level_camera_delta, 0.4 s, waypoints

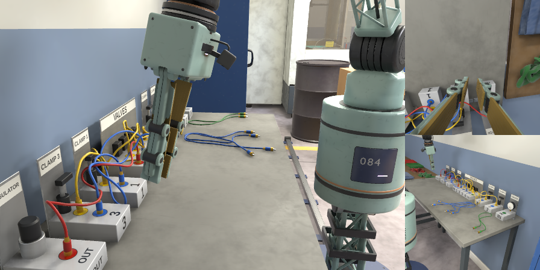R -80 225 523, -24 97 -8, -31 -16 -94, 24. Camera 1249, 0 31 95, 100 1 0

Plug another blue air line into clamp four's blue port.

R558503642476521467500
